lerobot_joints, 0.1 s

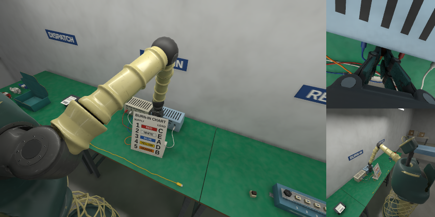R joints 114 32 5 96 -50 -23 39, 699 -450 61, 0 -1 -100, -32 -95 0, 11. Torso joints 827. Base. Camera -126 -536 945, 76 4 -65, 10 -99 5
{"j1.pos": 114.5, "j2.pos": 31.5, "j3.pos": 4.9, "j4.pos": 96.0, "j5.pos": -49.7, "j6.pos": -22.9, "j7.pos": 38.7, "grip.pos": 9, "t1.pos": 826.7, "forward.pos": 0.0, "left.pos": 0.0, "turn_left.pos": 0.0}

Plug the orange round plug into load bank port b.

{"j1.pos": 114.4, "j2.pos": 31.7, "j3.pos": 5.1, "j4.pos": 95.6, "j5.pos": -49.6, "j6.pos": -23.2, "j7.pos": 38.5, "grip.pos": 0, "t1.pos": 826.7, "forward.pos": 0.2, "left.pos": 0.0, "turn_left.pos": 0.0}
